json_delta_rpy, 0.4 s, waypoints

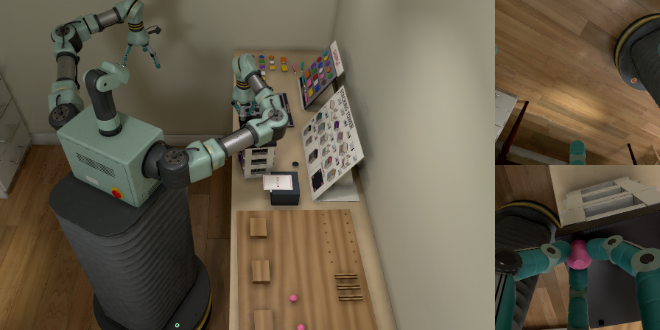R 548 -177 225, 0 -1 -100, -14 -99 0, 15, tips 0 -15 145, 15 8 145, -13 8 145. L 561 329 308, 0 0 -100, 0 -100 0, 142, tips 0 82 147, 71 -41 147, -71 -41 147. Base. Camera -634 -809 1391, 60 31 -74, 48 -88 2

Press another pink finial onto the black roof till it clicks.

{"right": {"position": {"x": -0.8, "y": -0.2, "z": 0.9}, "rotation": {"roll": -0.1, "pitch": 0.1, "yaw": 0.0}, "grip": 0.00, "thumb": {"thumb_x": 1.0, "thumb_y": 18.9, "thumb_z": -11.0}, "index": {"index_x": -26.0, "index_y": -16.0, "index_z": -18.0}, "middle": {"middle_x": 24.0, "middle_y": -13.0, "middle_z": -16.0}}, "left": {"position": {"x": -0.8, "y": 0.0, "z": 0.6}, "rotation": {"roll": 0.0, "pitch": -0.1, "yaw": 0.0}}, "base": {"forward": -0.1, "left": 0.0, "turn_left": 0.0}}
